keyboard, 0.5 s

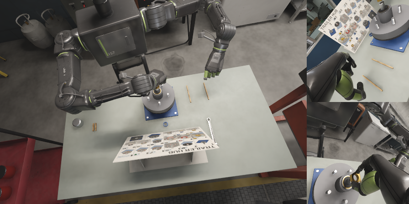R -64 684 391, 3 100 2, 42 -3 91, 13, tips 16 28 124, 16 67 125, 6 45 63, -10 43 56, -22 42 51. L 209 746 477, 1 100 0, 39 0 92, 27, tips 16 -18 107, 16 -76 108, 7 -43 74, -10 -40 66, -21 -39 60. Base. Camera 1761, -10 91 40, 99 11 0

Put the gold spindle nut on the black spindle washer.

R> a1 f8 s4 x13
